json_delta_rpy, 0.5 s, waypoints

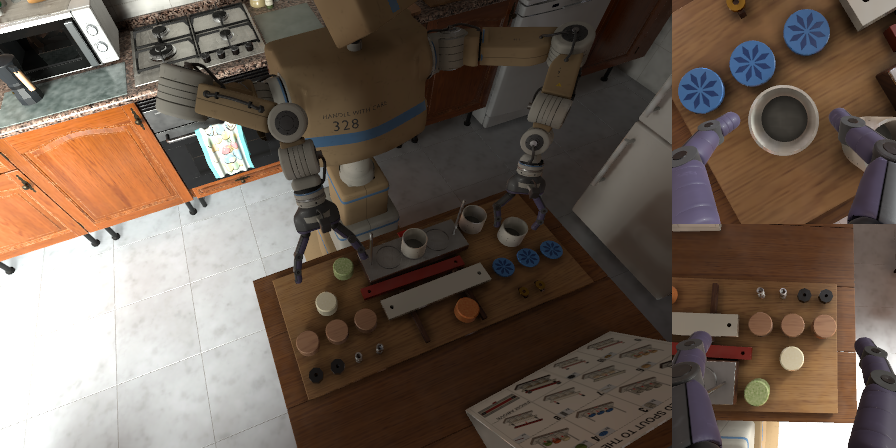R 488 -248 259, 54 0 -84, 0 -100 0, 126, tips 0 -74 146, 0 74 147. L 465 290 77, 41 -22 -89, -47 -88 0, 81, tips 0 49 146, 0 -49 147. Base. Camera 868 -324 963, -55 14 -82, 35 94 -7

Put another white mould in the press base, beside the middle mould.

{"right": {"position": {"x": -0.1, "y": 0.0, "z": 0.0}, "thumb": {"thumb_x": 0.0, "thumb_y": 0.1, "thumb_z": 0.0}, "index": {"index_x": 0.0, "index_y": -0.1, "index_z": 0.0}}, "left": {"position": {"x": -0.3, "y": -0.5, "z": -16.6}, "rotation": {"roll": -0.1, "pitch": -0.2, "yaw": 0.0}, "thumb": {"thumb_x": 0.0, "thumb_y": -0.2, "thumb_z": 0.0}, "index": {"index_x": 0.0, "index_y": -0.4, "index_z": 0.0}}}
